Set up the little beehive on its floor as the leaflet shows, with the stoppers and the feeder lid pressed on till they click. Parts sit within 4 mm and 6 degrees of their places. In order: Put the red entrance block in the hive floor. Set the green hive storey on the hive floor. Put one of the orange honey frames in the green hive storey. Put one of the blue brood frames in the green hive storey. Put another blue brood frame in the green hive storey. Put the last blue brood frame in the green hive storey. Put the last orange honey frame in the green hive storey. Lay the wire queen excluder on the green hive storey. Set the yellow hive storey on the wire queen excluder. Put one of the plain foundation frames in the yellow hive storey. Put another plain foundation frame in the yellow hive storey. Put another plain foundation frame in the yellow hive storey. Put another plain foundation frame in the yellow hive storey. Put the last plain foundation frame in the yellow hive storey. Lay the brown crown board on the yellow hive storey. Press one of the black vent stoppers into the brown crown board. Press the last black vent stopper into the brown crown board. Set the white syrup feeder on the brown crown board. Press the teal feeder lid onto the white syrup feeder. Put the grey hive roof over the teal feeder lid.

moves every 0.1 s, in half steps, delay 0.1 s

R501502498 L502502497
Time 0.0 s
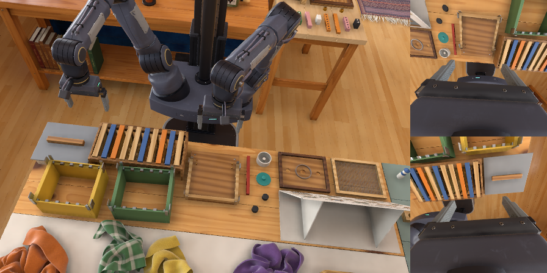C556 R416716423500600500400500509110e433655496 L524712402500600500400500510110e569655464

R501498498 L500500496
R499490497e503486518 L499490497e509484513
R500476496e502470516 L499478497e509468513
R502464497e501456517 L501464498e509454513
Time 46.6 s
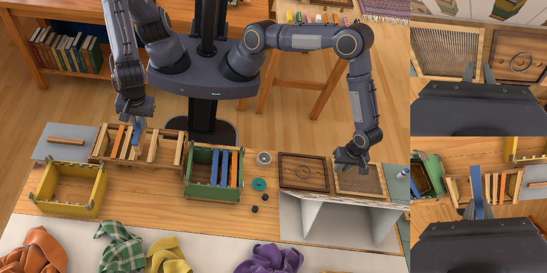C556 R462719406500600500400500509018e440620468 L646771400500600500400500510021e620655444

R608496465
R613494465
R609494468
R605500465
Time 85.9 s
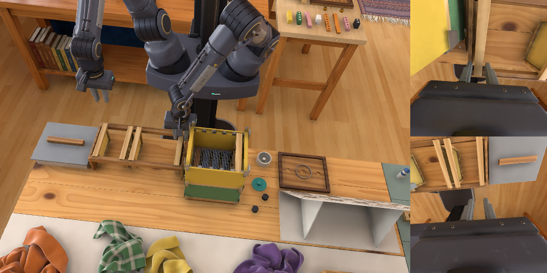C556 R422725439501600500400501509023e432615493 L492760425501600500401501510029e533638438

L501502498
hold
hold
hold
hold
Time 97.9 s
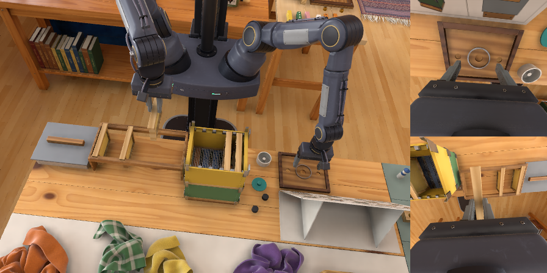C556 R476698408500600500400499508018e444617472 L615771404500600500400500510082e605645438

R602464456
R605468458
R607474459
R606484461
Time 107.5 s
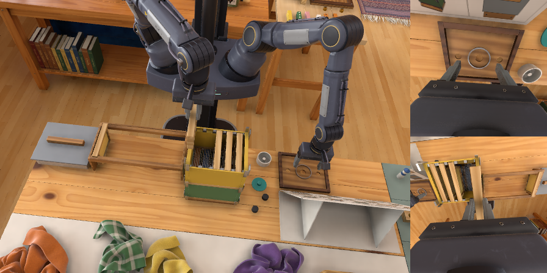C556 R505691395500600501400500509018e457623456 L615771404500600500400500510082e605645438

R550584470
R522608484
R504610493
R498596499
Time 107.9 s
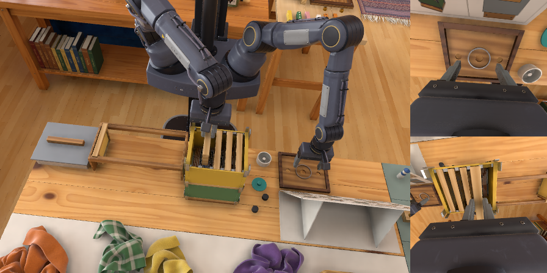C556 R515708391500600501400500509018e467629447 L615771404500600500400500510082e605645438

R498570499
R498540499
R497516498
hold
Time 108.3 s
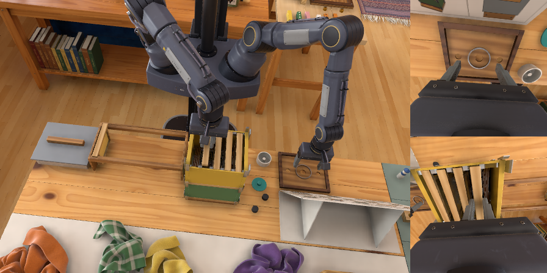C556 R515720391501600500400500509018e467633444 L615771404500600500400500510082e605645438

hold
R502508494496498500500
R504514491493498500500
R503518492493500500500
R500514496
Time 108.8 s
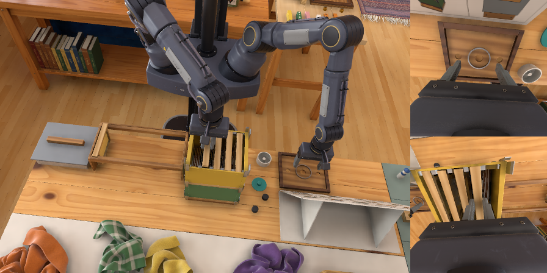C556 R515721390501600498400501508018e468633444 L615771404500600500400500510082e605645438

R500510500497500501500
R502506504
R501508503502500501500
R499510497506500499500
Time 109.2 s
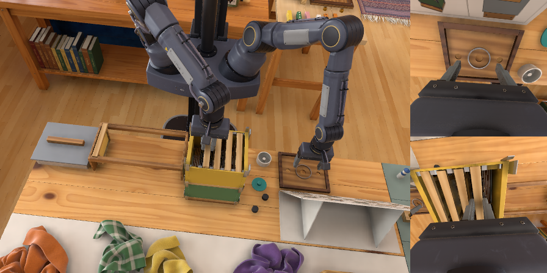C556 R516723391500600495400500508018e469632444 L615771404500600500400500510082e605645438

R499514494507500500500
R497514493506500499515
R498508496503500499505
R498504496
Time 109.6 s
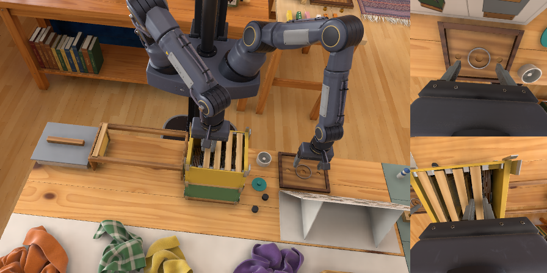C556 R516725391500600499400500508018e469634442 L615771404500600500400500510082e605645438

hold
hold
hold
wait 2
R491474499
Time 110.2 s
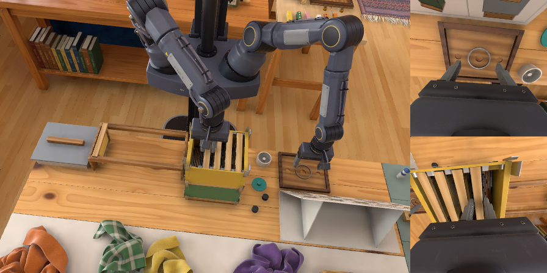C556 R516725390500600499400500508023e469635442 L615771404500600500400500510082e605645438

R481448504501500498506
R455444511
R428468520
R406500525
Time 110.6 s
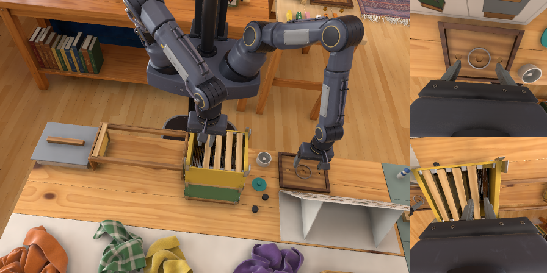C556 R512717392501600499400501508023e465630446 L615771404500600500400500510082e605645438

R396522528
R392534528e432478542
R391538525e435482542
R391538525e442484541
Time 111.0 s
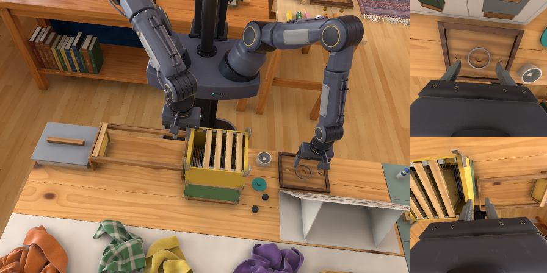C556 R491719398501600500400501508029e452625453 L615771404500600500400500510082e605645438

R386536526e445484545
R392534528e449486546
R390536531
R392538531502500501500
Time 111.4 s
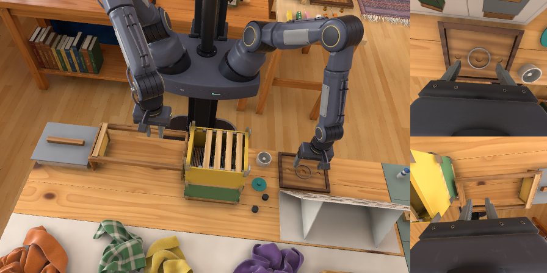C556 R469726404501600500400501508029e441624459 L615771404500600500400500510082e605645438

R387540527
R392542528
R390544531
R390542531
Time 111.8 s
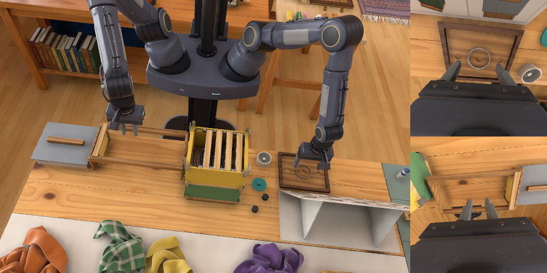C556 R447733410501600500400501508029e432624464 L615771404500600500400500510082e605645438

R391542530
R402552527
R414564523
R441566514
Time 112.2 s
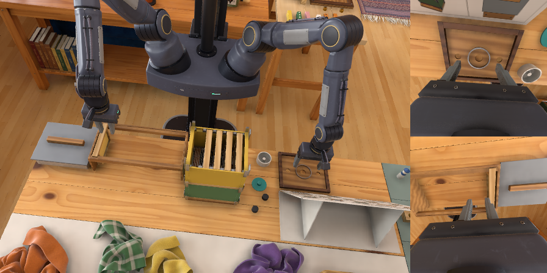C556 R426742417501600500400501508029e424627467 L615771404500600500400500510082e605645438

R471560505
R493548500
R497540498
R499524497
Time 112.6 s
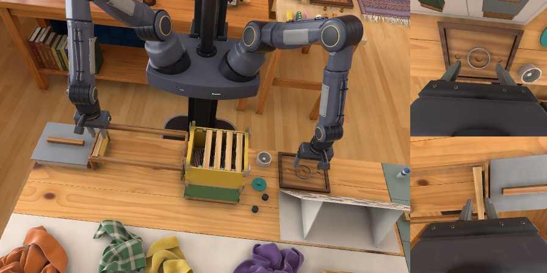C556 R418754419501600500400501508029e420633462 L615771404500600500400500510082e605645438

hold
hold
hold
R497506498
R496508500
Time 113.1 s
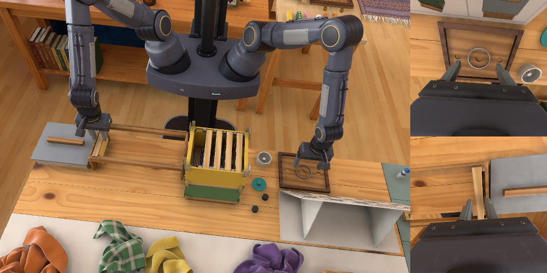C556 R418757419500600500400500508029e420634460 L615771404500600500400500510082e605645438

R494516501
R496522500
R497518498
hold
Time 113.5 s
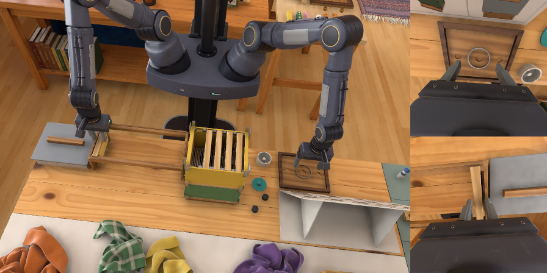C556 R417759419500600500400500508029e419636459 L615771404500600500400500510082e605645438

R499504497
R499504497500500500480
hold
hold
hold
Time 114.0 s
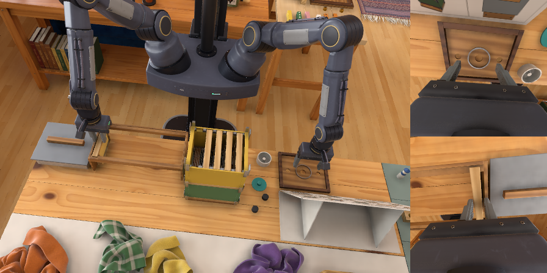C556 R417760419500600500400500508019e419636459 L615771404500600500400500510082e605645438

hold
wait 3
R498470499
R498436499
R499404497
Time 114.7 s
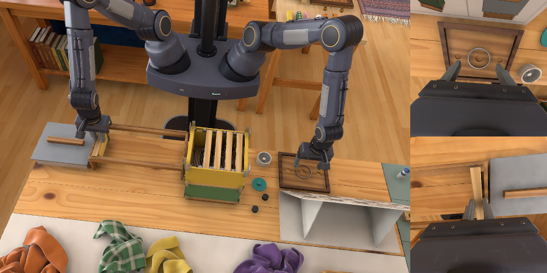C556 R417758419500600500400500508018e419635460 L615771404500600500400500510082e605645438

R504396498
R514390493
R529392488
R549402484
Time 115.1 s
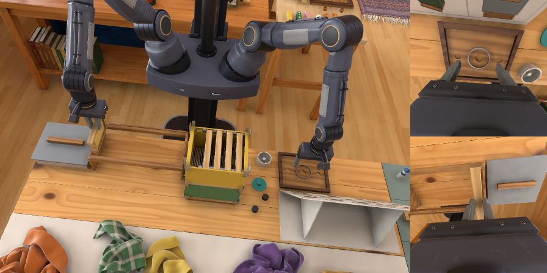C556 R418736419500600500400500508018e424625473 L615771404500600500400500510082e605645438

R563412479
R577428473
R587440465500500500500
R597448460
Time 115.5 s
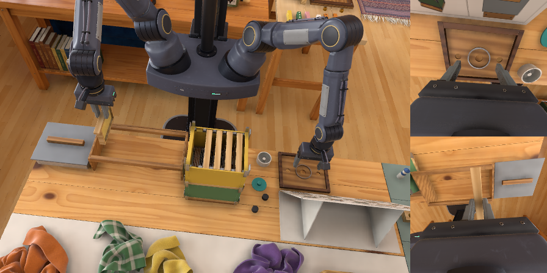C556 R430717415500600500400500508018e429619480 L615771404500600500400500510082e605645438

R600452459
R601456465
R603458466
R604460464e521500478
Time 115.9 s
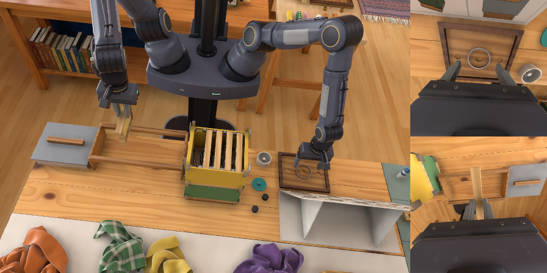C556 R450707408500600500400500508018e434618476 L615771404500600500400500510082e605645438

R606460461
R608458462
R610458466
R609460468
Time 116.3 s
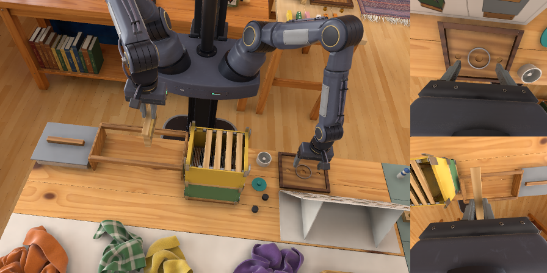C556 R472697401500600500400500508018e440620467 L615771404500600500400500510082e605645438

R609464468
R605486465
R601514465
R577556473
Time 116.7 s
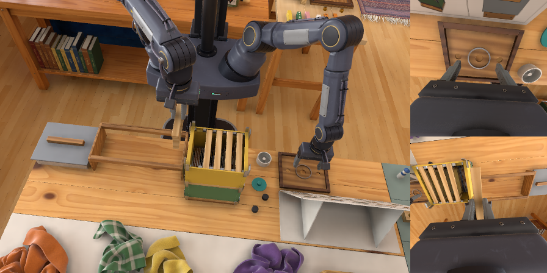C556 R495690395500600500400500508018e452623457 L615771404500600500400500510082e605645438

R551588483
R525610490
R512612493
R502596494
